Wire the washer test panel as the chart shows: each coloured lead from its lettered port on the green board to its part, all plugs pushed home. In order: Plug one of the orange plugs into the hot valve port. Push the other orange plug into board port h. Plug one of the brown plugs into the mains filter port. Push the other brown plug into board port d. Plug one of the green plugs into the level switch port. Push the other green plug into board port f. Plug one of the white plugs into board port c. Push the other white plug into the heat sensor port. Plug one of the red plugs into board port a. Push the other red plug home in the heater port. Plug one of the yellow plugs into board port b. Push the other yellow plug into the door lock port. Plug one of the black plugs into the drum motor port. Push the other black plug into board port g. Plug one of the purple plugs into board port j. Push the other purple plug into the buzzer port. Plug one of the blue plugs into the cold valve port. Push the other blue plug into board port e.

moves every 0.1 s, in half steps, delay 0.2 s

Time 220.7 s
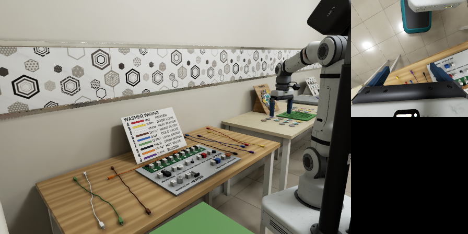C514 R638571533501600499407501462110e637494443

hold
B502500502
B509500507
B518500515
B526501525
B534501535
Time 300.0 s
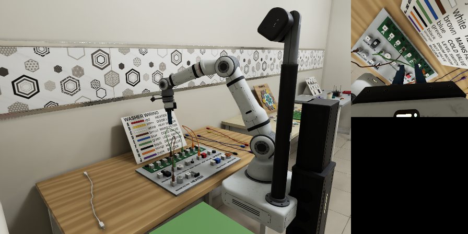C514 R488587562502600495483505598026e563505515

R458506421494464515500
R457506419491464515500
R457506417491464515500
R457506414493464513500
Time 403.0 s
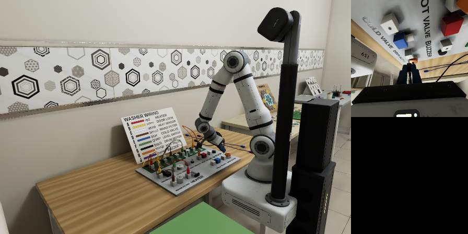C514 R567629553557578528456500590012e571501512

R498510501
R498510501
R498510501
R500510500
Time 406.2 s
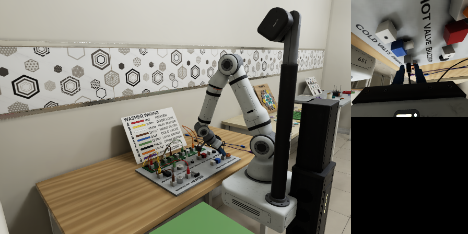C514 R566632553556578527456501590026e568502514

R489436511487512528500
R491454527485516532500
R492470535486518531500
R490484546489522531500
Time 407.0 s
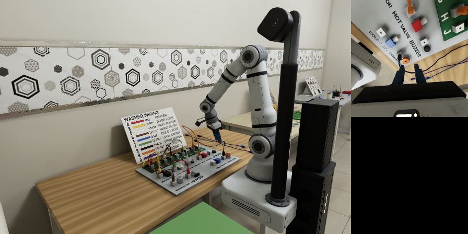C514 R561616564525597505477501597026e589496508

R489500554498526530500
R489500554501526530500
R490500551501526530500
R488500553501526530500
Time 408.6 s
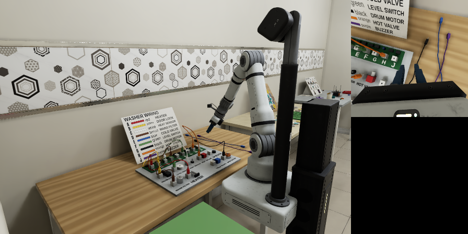C514 R551615609450582526550502587026e594501529

R497532525516520520500
R498540520516520520500
R498538517515518519500
R500524513511512511500
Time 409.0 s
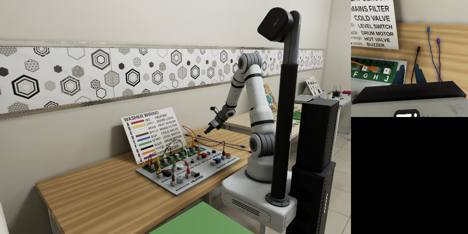C514 R550621615443570543562502578026e593505537

hold
hold
R500498500
R497502505500502500500
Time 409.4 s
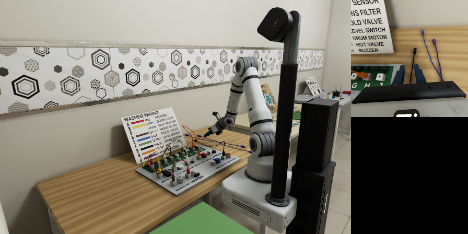C514 R550625617442563551567502574026e592508541

R483514526500506500500
R467528552500512500500
R456536568500516500500
R455536569500516500500
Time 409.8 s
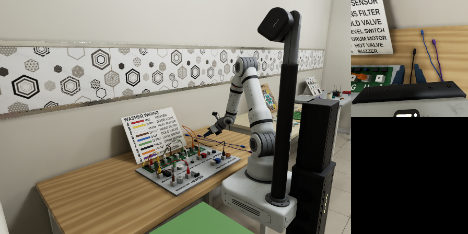C514 R547628622444563553570502571026e590510545

R460536562500514500500
R463536557500512500500
R469534545
R475530533502504499500
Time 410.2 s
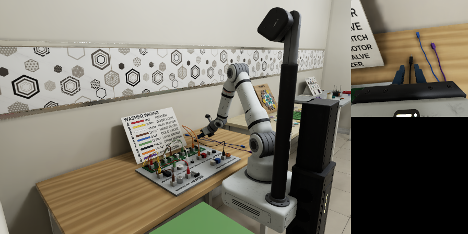C514 R538636636450563559577503564026e582519555

R484526525
R488522520
R491516512
R497512505
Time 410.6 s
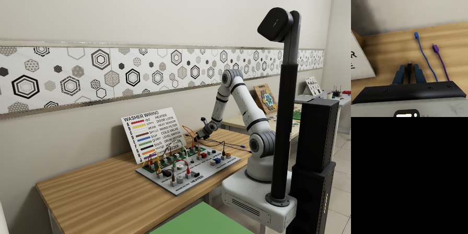C514 R534641641451563560578502562026e578525560

hold
hold
hold
R500504500500500500474
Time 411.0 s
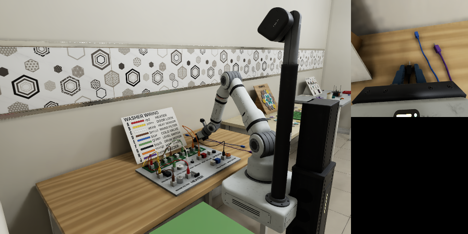C514 R534643642451563560578502562026e578526561

hold
hold
hold
hold
hold
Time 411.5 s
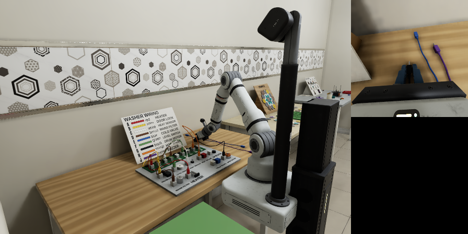C514 R534643643451563560578501562013e578526561

hold
hold
R500500500500500500500
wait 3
R500500500500500500514
R500500500500500500508
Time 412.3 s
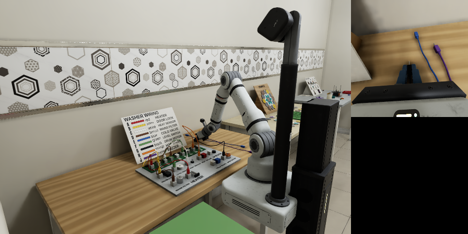C514 R534643642451563560578501562012e578526561

hold
hold
hold
R503500498
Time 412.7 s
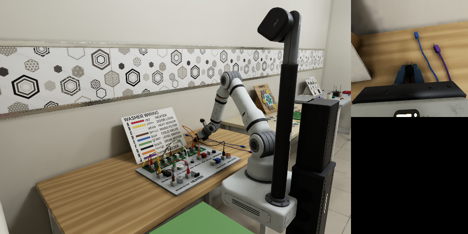C514 R534643642451563560578501562020e578526561

R505500496498500501500
R503502495
hold
R500504497
hold
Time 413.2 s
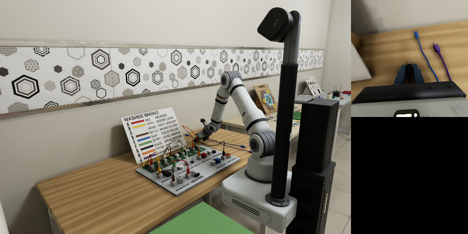C514 R534643642451563560578502562020e578526561

hold
R500504497499500498480
hold
hold
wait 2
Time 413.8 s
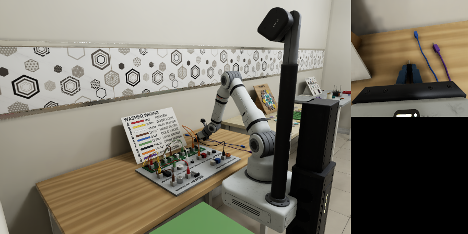C514 R535643642451563561578501562013e578526561

hold
R497476492493492501500
R492446483490486500500
R492420473492480499500
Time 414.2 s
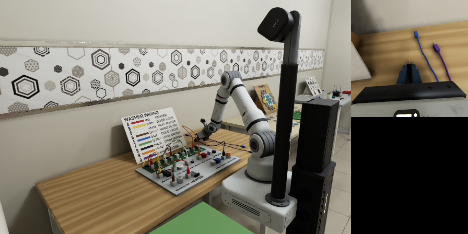C514 R534640641449565557576503565012e579525560

R490414462492478499500
R488408456493474501500
R488404449493470501500
R487400444493466498500
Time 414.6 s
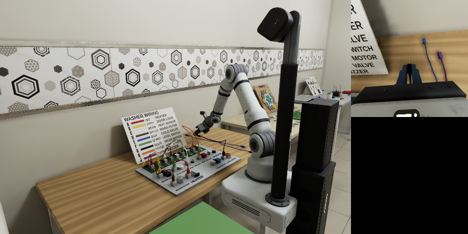C514 R532624634442567546567506574012e584514549

R485400446491466495500
R485402448489466489500
R486406450488466484500
R486412453488468479500
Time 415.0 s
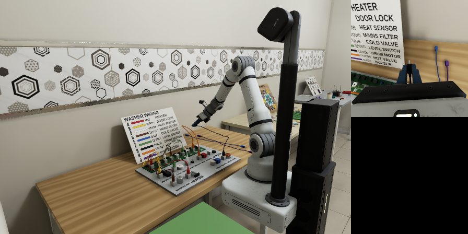C514 R529602622437573525545509589012e588505536

R485420456490472475500
R485430458491474469500
R485438461492478468500
R485452461493482465500
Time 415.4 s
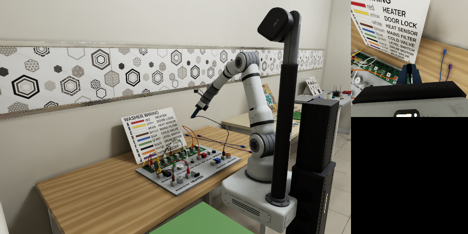C514 R526588614446584510531508595012e588501527

R485468461493486465500
R485482456491488463500
R484494451491488463500
R485506448493490462500
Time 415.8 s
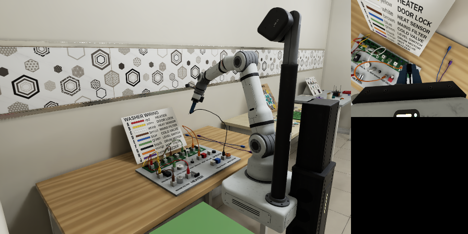C514 R523580604472596500521506598012e584501525

R486518450493490462500
R489532457493492462500
R490542465493492462500
R489554470495494461500
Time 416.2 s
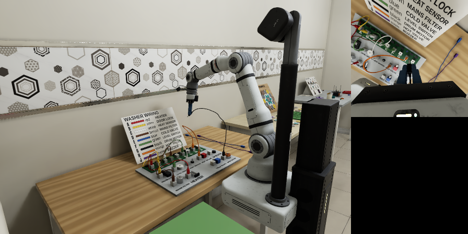C514 R520585594499600494516506598012e577503525

R489560473496494462500
R491564476496494462500
R493568478497494461500
R490574477497494461500
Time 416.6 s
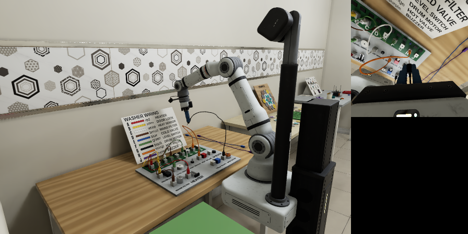C514 R518596589523597492514505599012e565509530

R487576474499492463500
R488582471501492463500
R489586470500492464500
R491582476500492472500
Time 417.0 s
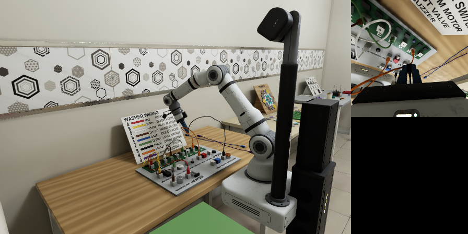C514 R516615583552585494509502600012e551519534

R495570484501494479500
R500548490
R499528496
R503512500
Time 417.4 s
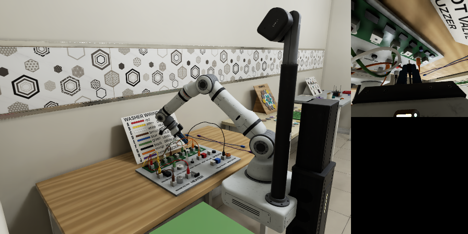C514 R515628580563578496506500600012e540529536

R503504500500500500500
hold
R500498500
hold
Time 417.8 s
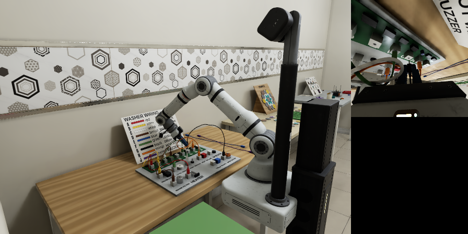C514 R515629580563578496506500600012e540530537

R502502499
R506508498
R506512498
R504512499
R502510499
R500508500
